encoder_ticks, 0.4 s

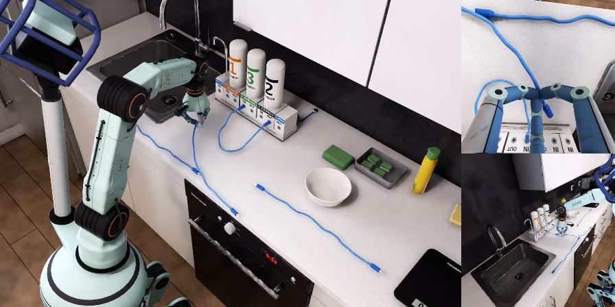R joints -25 8 95 -4 65 -48, 417 189 998, 2 3 -100, 27 96 3, 0, tips 0 -7 133, 9 6 134, -7 1 132. Torso joints 160. Base. Camera -201 -886 2080, 41 58 -71, 81 -58 0
1766,2136,3131,2000,2788,1502,0,0,-7,133,9,6,134,-7,1,132,160,0,0,2048

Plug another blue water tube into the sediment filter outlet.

1750,2185,3065,1994,2798,1685,0,0,3,126,-6,-4,121,7,-4,121,160,0,0,2048
